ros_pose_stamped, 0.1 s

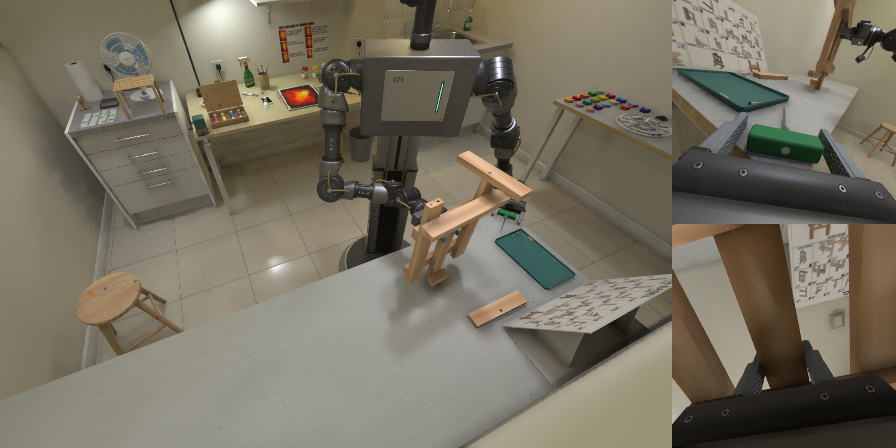R 480 115 251, 83 56 1, -56 83 0, 48. L 150 478 11, 88 -47 -5, -47 -88 0, 97. Base. Camera 1135 -186 975, -69 -6 -73, -7 100 -2
right_pose: {position: {x: 0.4801, y: 0.1150, z: 0.2511}, orientation: {x: -0.205, y: 0.673, z: 0.208, w: 0.680}}
right_gripper: {position: 0.0477}
left_pose: {position: {x: 0.1496, y: 0.4782, z: 0.0105}, orientation: {x: 0.702, y: -0.174, z: 0.670, w: 0.167}}
left_gripper: {position: 0.0965}
base: {forward: 0.0000, left: 0.0000, turn_left: 0.000}

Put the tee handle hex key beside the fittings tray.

right_pose: {position: {x: 0.4803, y: 0.1150, z: 0.2461}, orientation: {x: -0.207, y: 0.675, z: 0.206, w: 0.677}}
right_gripper: {position: 0.0378}
left_pose: {position: {x: 0.1496, y: 0.4770, z: 0.0094}, orientation: {x: 0.703, y: -0.176, z: 0.669, w: 0.166}}
left_gripper: {position: 0.0969}
